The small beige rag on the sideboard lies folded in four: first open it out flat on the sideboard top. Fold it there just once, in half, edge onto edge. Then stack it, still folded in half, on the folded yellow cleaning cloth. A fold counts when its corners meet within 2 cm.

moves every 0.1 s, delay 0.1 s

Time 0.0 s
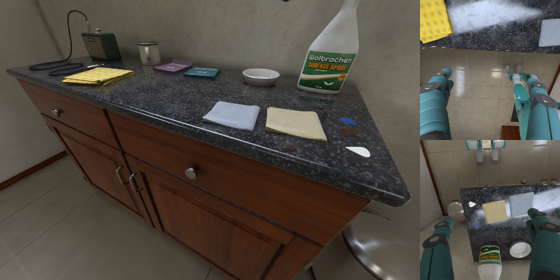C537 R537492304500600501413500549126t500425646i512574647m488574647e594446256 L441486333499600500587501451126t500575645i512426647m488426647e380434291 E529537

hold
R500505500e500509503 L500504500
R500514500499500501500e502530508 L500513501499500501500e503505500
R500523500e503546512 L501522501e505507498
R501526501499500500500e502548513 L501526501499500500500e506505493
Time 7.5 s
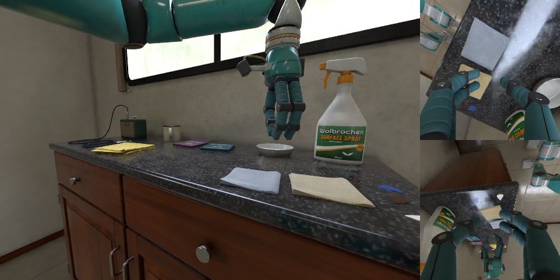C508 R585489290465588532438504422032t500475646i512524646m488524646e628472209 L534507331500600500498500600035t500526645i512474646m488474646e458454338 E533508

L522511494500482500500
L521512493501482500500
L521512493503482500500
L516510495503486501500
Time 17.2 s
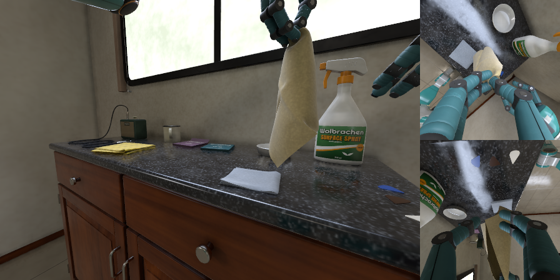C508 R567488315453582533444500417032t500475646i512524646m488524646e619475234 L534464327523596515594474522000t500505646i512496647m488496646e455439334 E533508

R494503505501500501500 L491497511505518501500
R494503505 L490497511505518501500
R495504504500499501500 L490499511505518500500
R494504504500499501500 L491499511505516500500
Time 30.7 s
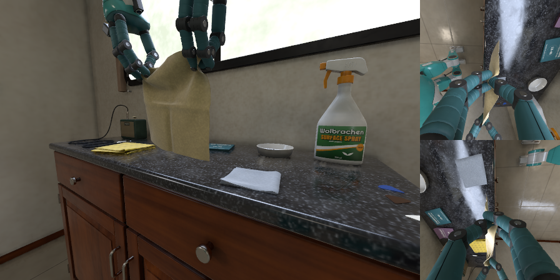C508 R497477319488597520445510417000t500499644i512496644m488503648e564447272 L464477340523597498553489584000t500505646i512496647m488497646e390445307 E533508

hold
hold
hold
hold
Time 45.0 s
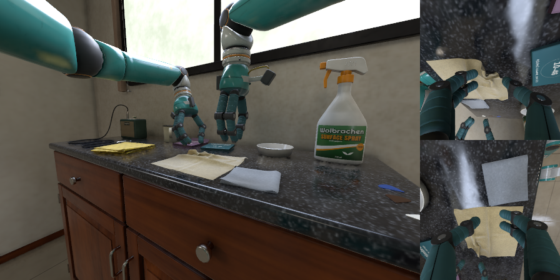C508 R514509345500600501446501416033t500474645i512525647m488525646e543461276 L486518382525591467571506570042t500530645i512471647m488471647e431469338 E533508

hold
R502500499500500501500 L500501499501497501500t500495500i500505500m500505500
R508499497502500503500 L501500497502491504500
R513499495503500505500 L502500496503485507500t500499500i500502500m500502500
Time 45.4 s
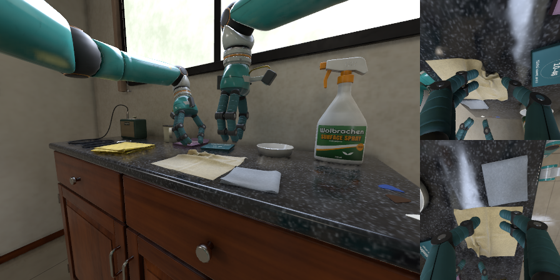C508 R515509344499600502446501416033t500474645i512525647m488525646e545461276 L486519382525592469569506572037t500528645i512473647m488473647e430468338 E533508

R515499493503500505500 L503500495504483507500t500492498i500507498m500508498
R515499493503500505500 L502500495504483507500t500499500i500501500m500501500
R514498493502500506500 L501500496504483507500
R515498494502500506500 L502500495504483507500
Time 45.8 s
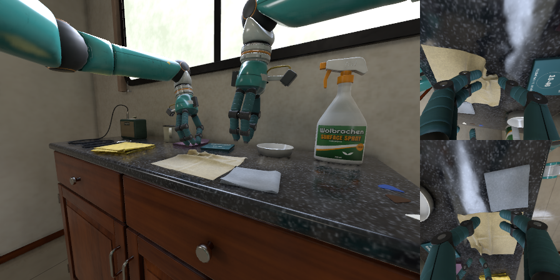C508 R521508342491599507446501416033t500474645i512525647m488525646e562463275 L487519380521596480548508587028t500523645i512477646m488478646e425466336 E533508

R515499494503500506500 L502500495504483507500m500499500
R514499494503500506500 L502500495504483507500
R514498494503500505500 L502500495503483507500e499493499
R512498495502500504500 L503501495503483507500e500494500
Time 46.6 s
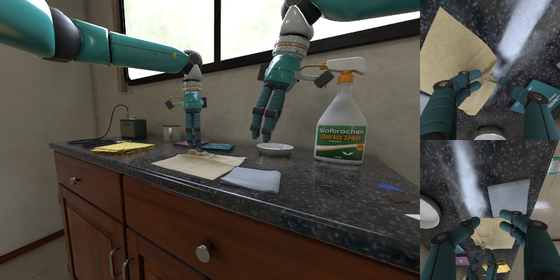C508 R530507338480597513445500416033t500474645i512525647m488525646e581468270 L488519376504600500496501600031t500525645i512476647m488476647e423461335 E533508

L501511498
L500517500500498501500
L499516500
L500512500
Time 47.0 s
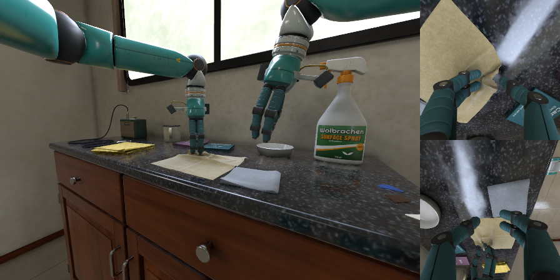C508 R530507338480597513446500416033t500474645i512525647m488525646e581468270 L488524375500600502486498599031t500525645i512476647m488476647e425462336 E533508

L500508500
L500505500
hold
hold
hold
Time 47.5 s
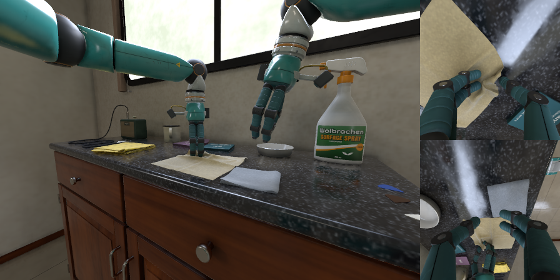C508 R530507338480597513446500416033t500474645i512525647m488525646e581468270 L488526375500600501486499599031t500525645i512477646m488477646e425463336 E533508

L500503499t500498500i500502500m500501500
L500502498t500497500m500502500
L500502497t500488496i500509498m500509498
L501502497t500496500i500504500m500504500
L500502497t500497501i500503501m500503501
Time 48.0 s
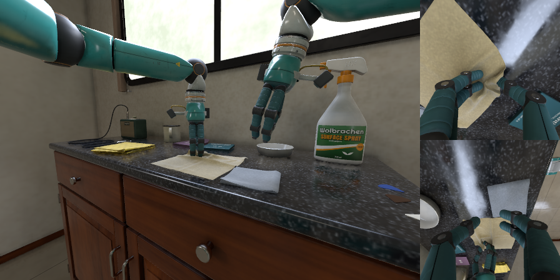C508 R530507338480597513446500416033t500474645i512525647m488525646e581468270 L488527374500600501486499599018t500518644i512482645m488482645e424463336 E533508

L500501497t500499502i500502502m500502502
L500501497t500497501i500502501m500502501
L500502497t500495499i500502500m500502500
L500502497t500484493i500510496m500511496
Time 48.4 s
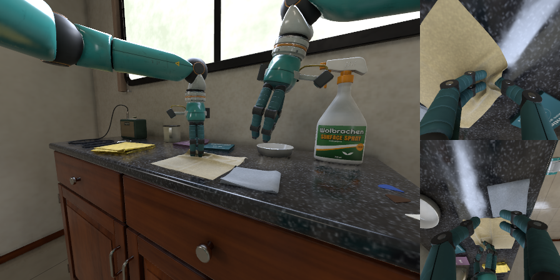C508 R530507338480597513446500416033t500474645i512525647m488525646e581468270 L489527373500600502486498599012t500516645i512487646m488486646e424463336 E533508

L500502497t500475487i500518492m500518492
L500501497t500477487i500518492m500518492
L500500497t500484491i500514494
Lt500484491m500515493
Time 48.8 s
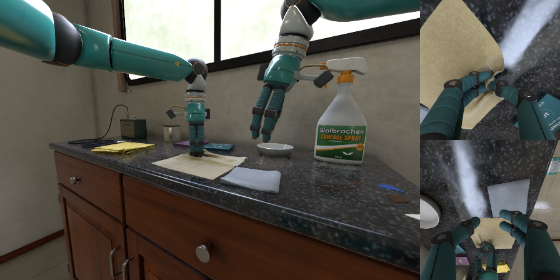C508 R530507338480597513446500416033t500474645i512525647m488525646e581468270 L489527371500600502486498599000t500504641i512494643m488493643e423463335 E533508

L501499499i500514494
L501497500t500483490
L500493500m500515493
L500489498i500514493m500516493
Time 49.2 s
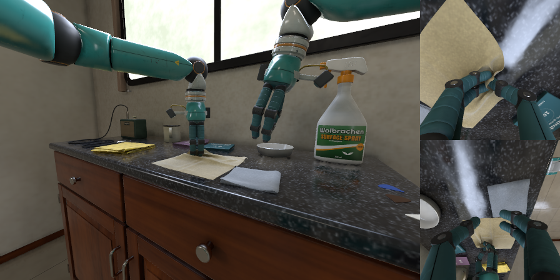C508 R530507338480597513446500416033t500474645i512525647m488525646e581468270 L489526371500600502486498599000t500504641i512495644m488493644e423463335 E533508

L501487496
L501486495
L501487494
L500492496
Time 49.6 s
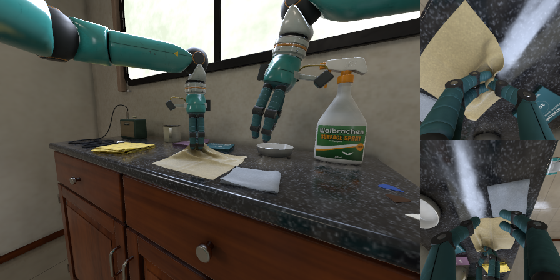C508 R530507338480597513446500416033t500474645i512525647m488525646e581468270 L489520369500600502486498599000t500504641i512495644m488494644e423461335 E533508

hold
L500500500
hold
L500500500501500500500
L500499502506500501500
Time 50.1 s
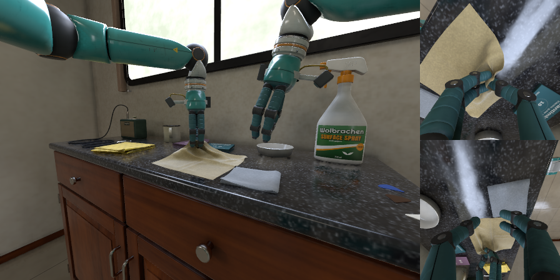C508 R530507338480597513446500416033t500474645i512525647m488525646e581468270 L489519369500600502486498599000t500504641i512495644m488494644e422460335 E533508

L500498505511500502500
L499499506514500502500
L498501508515500502500
L498502509516500502500
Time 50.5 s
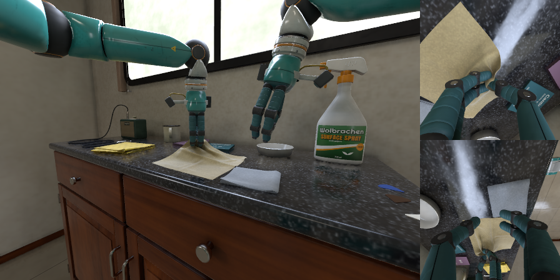C508 R530507338480597513446500416033t500474645i512525647m488525646e581468270 L489519371497598519486481597000t500504641i512495644m488494644e421459334 E533508

L499504509516500503500
L499507507515500503500
L500509504513500502500
L500510499508500501500
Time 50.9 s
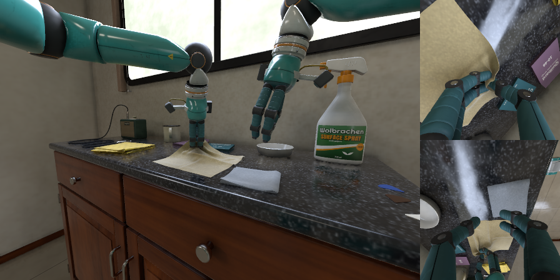C508 R530507338480597513446500416033t500474645i512525647m488525646e581468270 L488521375494591541488459590000t500504641i512495644m488494644e420460334 E533508

L501510495
L501509492
L501507489
L502504489
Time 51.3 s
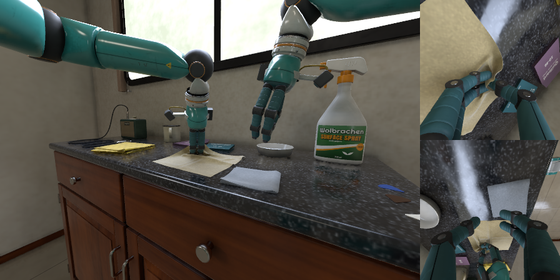C508 R530507338480597513446500416033t500474645i512525647m488525646e581468270 L488525373493589545488455588000t500504641i512495644m488494644e420462334 E533508

L502502489
L501501491e500497499
L501501493499500500500t500483490i500514493e501497500
L501500495492500499500t500488494i500509496m500511495e499496499
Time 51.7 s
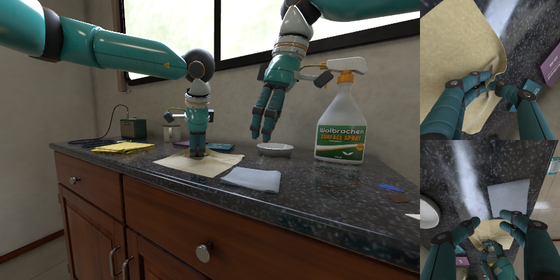C508 R530507338480597513446500416033t500474645i512525647m488525646e581468270 L489526368494589545488455588000t500504641i512495644m488494644e420462334 E533508

L501500496485500498500t500502501i500498501m500499500
L500499496482500497500t500512504i500490503m500491502
L501499494482500497500t500513504i500490503m500491502
L501500494483500497500t500516503i500486502m500487502
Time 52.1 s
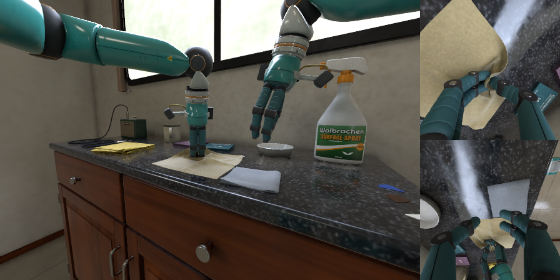C508 R530507338480597513446500416033t500474645i512525647m488525646e581468270 L489526366496597525487475596003t500510644i512490646m488489645e420460334 E533508

L501500493484500497500t500506501i500494501m500495501
L501499493487500498500t500508500i500492500m500492500
L502498494490500499500t500503500i500496500m500496500
L501495495t500506500i500494500m500494500
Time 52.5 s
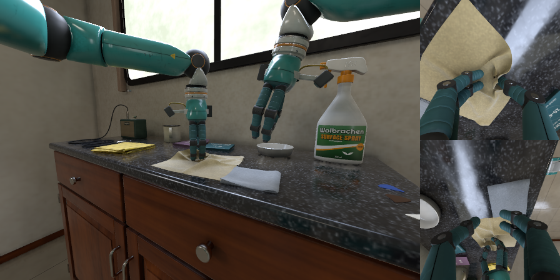C508 R530507338480597513446500416033t500474645i512525647m488525646e581467270 L490525362500600503486497599025t500522645i512480647m488480647e420461334 E533508

L500492497
L500485500500500500500
L500481502t500501500
L500487503
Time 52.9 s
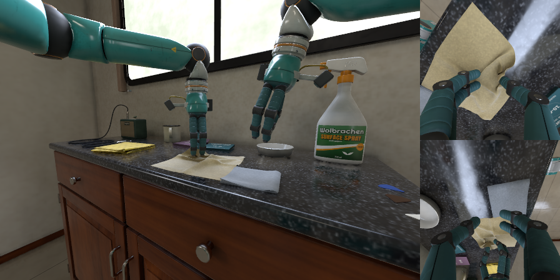C508 R530507338480597513446500416033t500474645i512525647m488525646e581468270 L490520361500600500486500599034t500526645i512475647m488475647e421460334 E533508

hold
L500500500
hold
R498501500500500501500 L500500501499500499500t500496500i500504500m500504500
R490504502501500502500 L499500505496499499500t500493498i500506498m500505498
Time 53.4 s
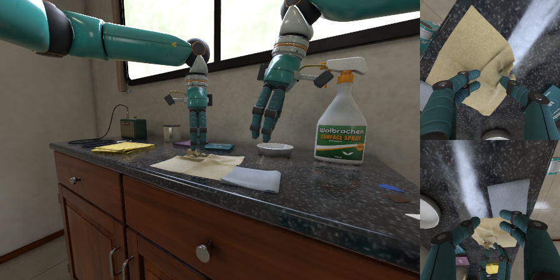C508 R530507338480597513446500416033t500474645i512525647m488525646e581468270 L490518362500600500486500599034t500526646i512475647m488475647e421459334 E533508

R480508503503500504500 L498499509493498499500t500497500i500503500m500503500
R476510504503500505500 L497499511491498498500t500494498i500506498m500505498
R476510504503500505500e493506503 L497499511491498498500t500487496i500511497m500511497
R475509504503500505500 L497500511491498498500t500501501i500499501m500499501
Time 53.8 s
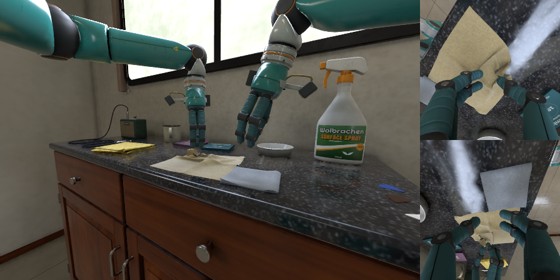C508 R521511340474595516446500416033t500474645i512525647m488525646e579471271 L489518366502599489484511598021t500519644i512482646m488481645e423460335 E533508

R475509504503500504500 L497500511491498499500i500495502
R476510504503500504500 L497500511491498499500m500494502
R476510504503500505500 L497500511491498498500
R476510504503500505500 L497500511492497498500
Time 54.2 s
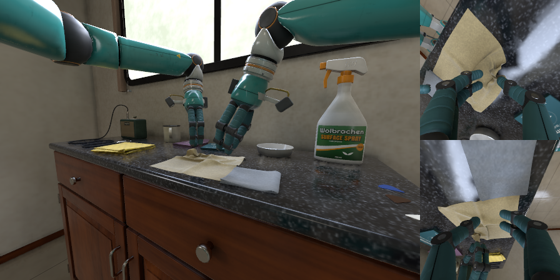C508 R510515341468593520446500416033t500474645i512525647m488525646e575474272 L488518370505597475481525595024t500521645i512480647m488479647e427463337 E533508

R477511504503500505500 L497501510492498499500t500501500
R486516502 L499507506495499499500
R496519501501500501500 L500514503
R500516500 L500514501
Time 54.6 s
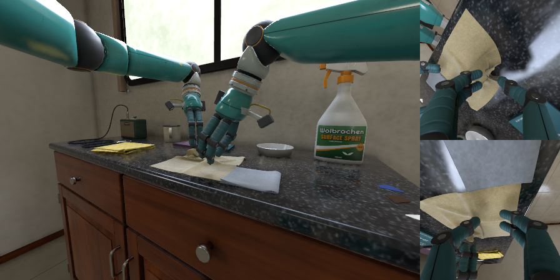C508 R502521343463590523446499416033t500474645i512525647m488525646e571479273 L487520373508594466479535592026t500522645i512479647m488479647e432465338 E533508

R500512499 L500510500
R500508499 L500506500
R501507500 L500504500
hold
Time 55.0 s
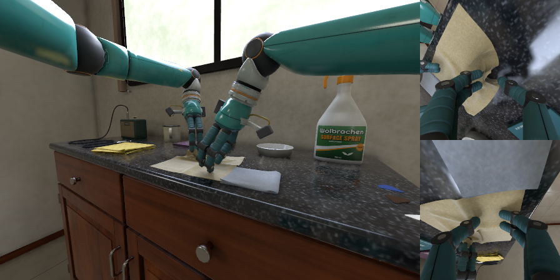C508 R502525343463590524446500416033t500474645i512523646m488525646e571482273 L487524374508594467479534592026t500522645i512479647m488479647e432467338 E533508

hold
Ri500502502
hold
Li500501500
R501505501 Lt500495499i500504499m500504499
R501503501i500503502 Lt500497500i500504500m500503500
Lt500496499i500504499m500503499
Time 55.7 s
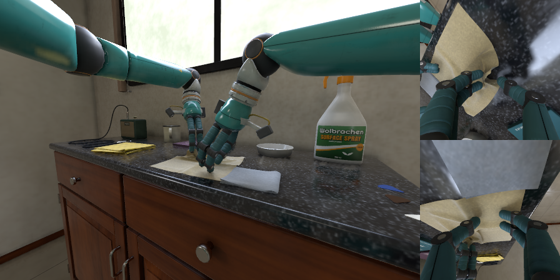C508 R502525343463590523446499416033t500474645i512524646m488525646e571482273 L487524374508594467479534592022t500520645i512481646m488481646e432467338 E533508

Ri500503502 Lt500487495i500511497m500510497
Lt500497499i500502499m500502499
Lt500491497i500507498m500508498
Lt500503502i500499501m500499501
Lt500496499i500504499m500504499
Ri500503502 Lt500504502i500497501m500497501
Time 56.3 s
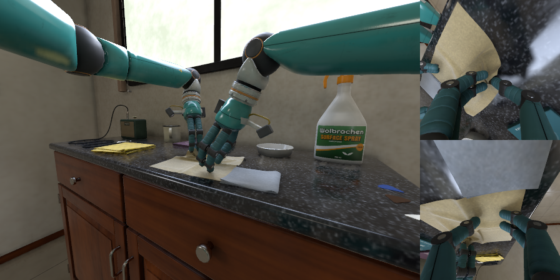C508 R502525343463590523446499416033t500474645i512524646m488525646e571482273 L487524374508594467479534592006t500511643i512489645m488488645e432467338 E533508

Lt500495499i500504499m500503499
Lt500504503i500497502m500498502
Lt500499500i500501500m500501500
Lt500504502i500497502m500498502
Lt500500501i500501501m500502501
Lt500497499i500502500m500501500
Lt500499500i500501500m500502500
Ri500504501 Lt500495498i500504498m500504498
Lt500492497i500507498m500507498
hold
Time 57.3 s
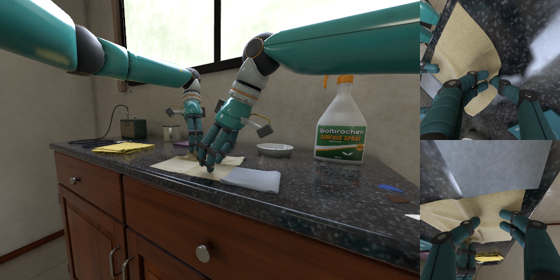C508 R502524343463590523446499416033t500474645i512524647m488525646e571482273 L487524374508594467479534592001t500509644i512491645m488491645e432467338 E533508

Lt500493497i500507498m500506498
Lt500485492i500513494m500512495
Lt500479488i500517491m500517492
Li500517491
L500500501501500501500t500479488i500518491m500516492
L500497502507500502500
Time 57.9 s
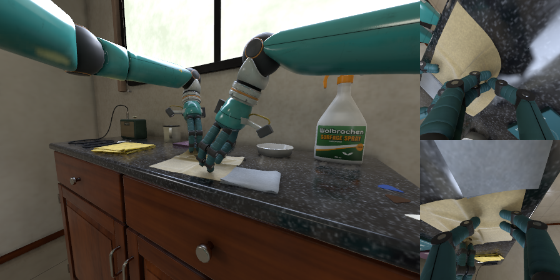C508 R502525343463590523446499416033t500474645i512525647m488525646e571482273 L487524374508594467479534592000t500504643i512494645m488495644e432467338 E533508

L500494503514500503500t500479487
L500494503517500504500m500517491
L500496504518500504500
L500497504518500504500
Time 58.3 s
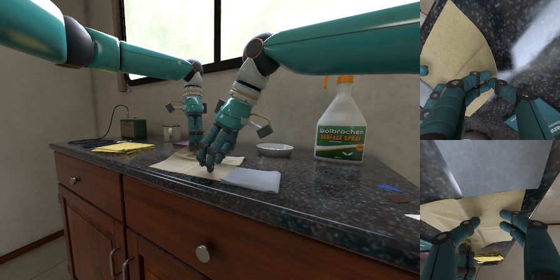C508 R502525343463590523446499416033t500474645i512525646m488525646e571482273 L487522375503599487478513597000t500504643i512494645m488495645e428464337 E533508

L500498504517500504500
L500499504517500504500
L500500504517500504500
L500501503517500504500
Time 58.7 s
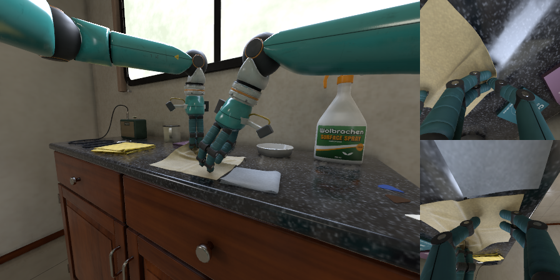C508 R502525343463590523446499416033t500474645i512525647m488525646e571482273 L487521378497599514478486597000t500504643i512494645m488495645e423461335 E533508

L501501503518500504500
L500502504518500504500e499497499
L500504504517499505500e501497500
L500505504517499504500e502501501
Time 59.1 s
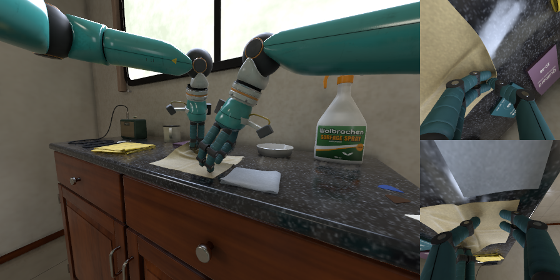C508 R502525343463590523446499416033t500474645i512525647m488525646e571482273 L487522380491591540480459589000t500504643i512494645m488495644e421460334 E533508

L500506503517500504500e502506502
L500505502518500505500
L501504499516500504500
L501503498510500502500
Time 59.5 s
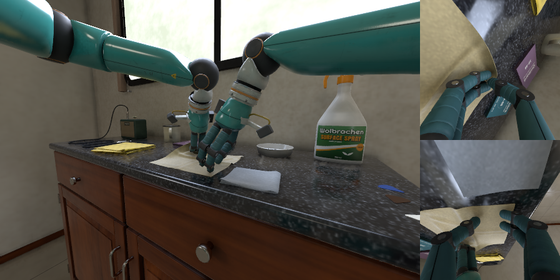C508 R502525343463590523446499416033t500474645i512525646m488525646e571482273 L487523381485577562483436575000t500504643i512494645m488495644e423462335 E533508

L500502498
hold
hold
hold
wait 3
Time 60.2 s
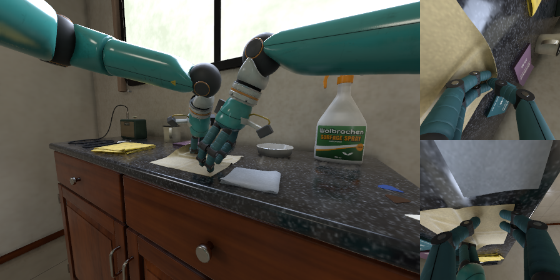C508 R502525343463590523446499416033t500474645i512524647m488525646e571482273 L487524380485573566483432571000t500504643i512494645m488495644e424463336 E533508

hold
hold
Ri500503502
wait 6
Ri500504501
hold
L500500501t500482489i500516492m500514493
L499499502t500492496i500508496m500506497
L499498503t500508501i500495500m500494501
L499498503t500509503i500494502m500493502
L500499503t500516503i500487502m500486502
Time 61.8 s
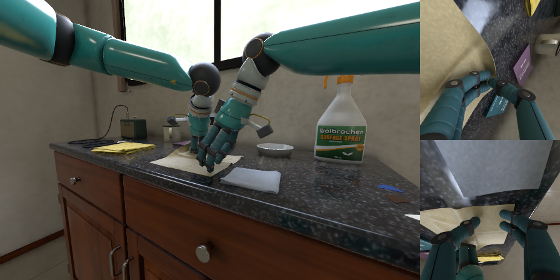C508 R502525343463590523446499416033t500474645i512525647m488525646e571482273 L487523381485573566483432571000t500507643i512492645m488493645e424463336 E533508

L500499503t500509502i500493501m500493501
L500499501t500509500i500491500m500492500
L500499499t500502500i500498500m500499500
L500500497t500505500i500494500m500494500
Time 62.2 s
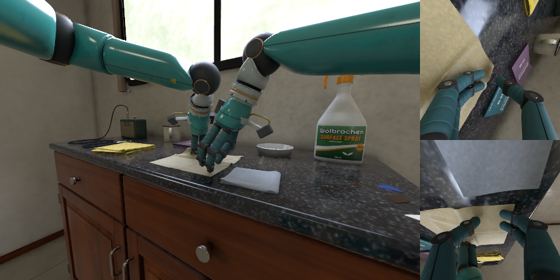C508 R502525343463590523446499416033t500474645i512525646m488525646e571482273 L487522382485573566483432571021t500520645i512482647m488482646e424463336 E533508

L501499495498500500500t500501500i500499500m500498500
L501499494495500499500t500504500i500495500m500495500
L502498495490500498500t500501500i500499500m500499500
L501496496486500497500t500504500i500496500m500496500
